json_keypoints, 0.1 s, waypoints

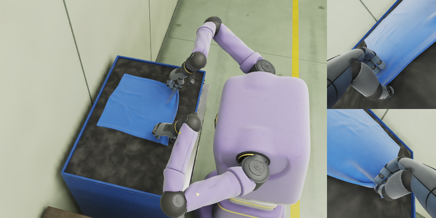R 467 -123 41, -11 0 -99, 99 -10 -11, 0, tips 18 35 104, 26 50 106, 7 50 106. L 460 133 16, 5 -1 -100, -99 9 -5, 43, tips 17 -9 105, 26 -68 107, 7 -68 107. Camera 299 835 1160, 14 -59 -80, -97 -24 0
{"right": {"points": [480.1, -123.0, 160.1, 457.4, -121.5, 41.8, 477.2, -123.6, 39.7], "thumb": [18.1, 34.5, 104.2], "index": [26.3, 49.6, 105.7], "middle": [7.2, 49.6, 105.7]}, "left": {"points": [454.1, 133.8, 136.1, 428.7, 136.0, 14.6, 491.8, 130.1, 17.9], "thumb": [16.6, -9.3, 105.3], "index": [26.3, -68.3, 106.6], "middle": [7.2, -68.3, 106.6]}}

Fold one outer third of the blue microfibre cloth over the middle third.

{"right": {"points": [480.8, -123.8, 159.8, 457.8, -122.2, 41.6, 477.8, -124.3, 39.4], "thumb": [19.1, 46.7, 99.3], "index": [26.3, 40.0, 101.0], "middle": [7.2, 45.4, 104.3]}, "left": {"points": [466.8, 133.1, 132.7, 459.8, 133.9, 12.2, 486.0, 131.2, 13.5], "thumb": [18.3, -34.1, 101.4], "index": [26.3, -52.5, 103.4], "middle": [7.2, -57.6, 105.4]}}
